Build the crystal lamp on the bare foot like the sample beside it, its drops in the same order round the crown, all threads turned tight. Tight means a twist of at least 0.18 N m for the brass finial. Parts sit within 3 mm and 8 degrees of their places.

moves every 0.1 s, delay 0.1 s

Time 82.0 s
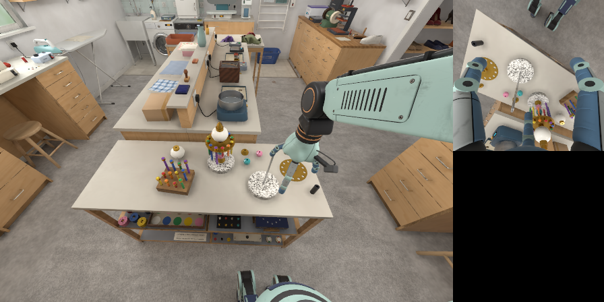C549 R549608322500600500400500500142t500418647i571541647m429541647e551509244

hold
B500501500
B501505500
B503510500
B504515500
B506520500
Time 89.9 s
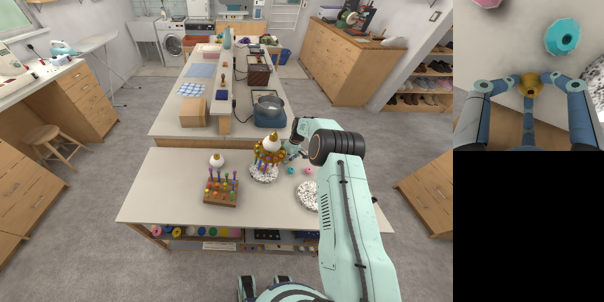C549 R585683394499600500400499500042t500475646i527516646m473515646e569579319

R502467496
R503457491
R504452487
R504451484
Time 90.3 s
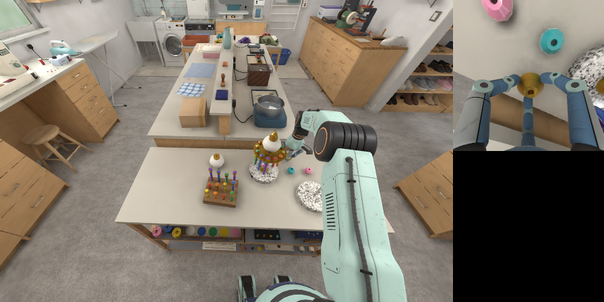C549 R586668391500600500400500500041t500475646i527516646m473515646e569564314

R505451482
R506452480
R507454477
R508457473
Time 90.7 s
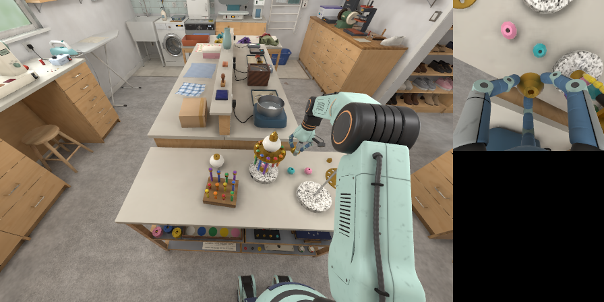C549 R588649384500600501400500500041t500475646i527516646m473515646e569551307

R509459470
R510461467m515493494
R511463464
R512465463
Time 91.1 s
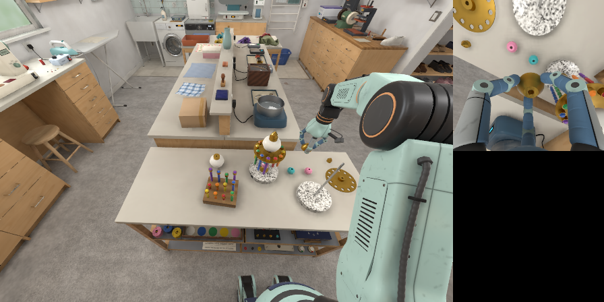C549 R592631371500600501400500500041t500475646i527516646m473515646e568536294

R512467462
R512468461
R511471463
R510474465
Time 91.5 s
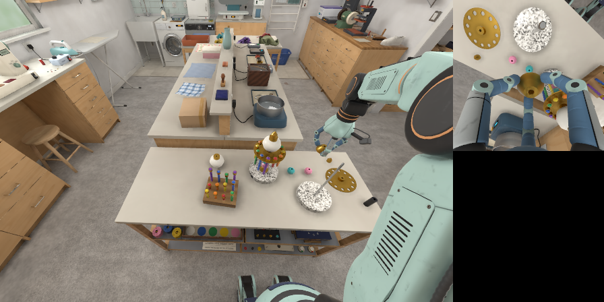C549 R597617355500600501400500500041t500475646i527516646m474515646e566524279

R508482474
R505489484
R502495493
R501498498
